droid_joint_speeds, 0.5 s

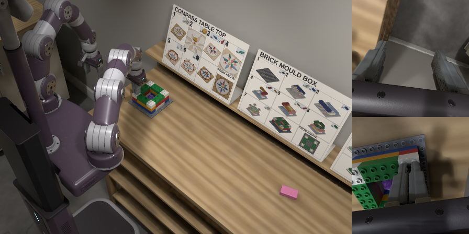R joints -36 59 17 54 0 50 34, 489 119 82, -1 -1 -100, -3 100 -1, 6. L joints 21 18 38 97 1 27 -10, 393 314 129, 0 -1 -100, -20 98 0, 70. Torso joints 807. Base. Camera -408 -943 1448, 49 44 -75, 68 -73 2

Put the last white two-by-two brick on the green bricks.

[0.00, -0.02, 0.00, 0.01, 0.00, 0.01, 0.00, 0.92, 0.00, 0.00, 0.00, 0.00, 0.00, 0.00, 0.00, 0.25, 0.001, 0.000, 0.000, 0.000]
